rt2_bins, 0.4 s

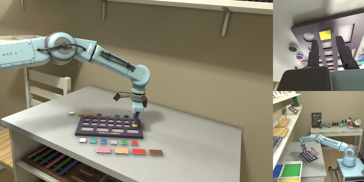R 632 -413 48, 0 0 -100, -86 -51 0, 33. Camera -145 -758 478, 86 39 -34, 45 -89 10

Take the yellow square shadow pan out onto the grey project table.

0 128 127 111 128 128 128 138
